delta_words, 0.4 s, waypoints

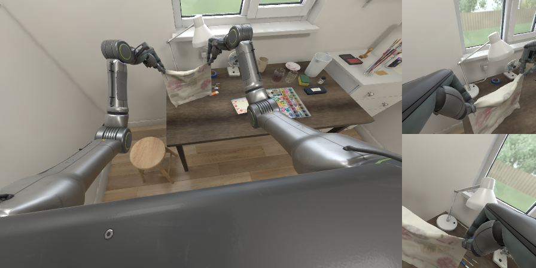R 45 435 748, -27 95 15, -33 -24 91, 0, tips 18 43 149, 20 59 149, 8 54 74, -12 52 66, -26 50 60. L -202 430 659, 45 88 17, 10 14 -99, 0, tips 19 -46 149, 20 -61 150, 7 -54 74, -13 -52 66, -26 -50 60. Camera 728, 0 86 52, 100 0 0

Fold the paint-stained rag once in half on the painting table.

R right 7 down 40 near 14 tipaway 0t502521493i504480491m500500500r501500500l501500500 L right 7 down 36 near 19 tipnear 1 cw 1 tipright 1t501476491i504522491m500500499r500500500l500500500
